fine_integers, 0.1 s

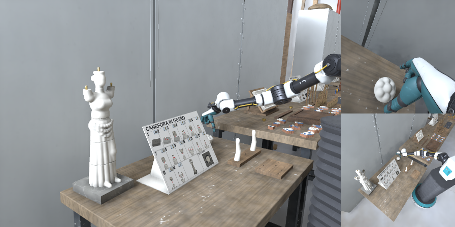R 340 -768 109, 0 0 -100, 36 -93 0, 72, tips 15 -13 123, 15 106 124, 6 43 74, -10 40 66, -21 39 59. Base. Camera 1154 710 585, -35 -91 -22, -93 36 1
33953,-76809,10903,30881,5753,-26,7196,1535,-1253,12280,1509,10552,12371,647,4333,7444,-974,4007,6575,-2143,3941,5918,0,0,0

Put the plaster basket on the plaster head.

33957,-76661,9751,30871,5744,-4,7157,1553,-1186,12322,1501,10560,12401,569,4329,7459,-976,4019,6556,-2122,3940,5889,-4,-6,-1
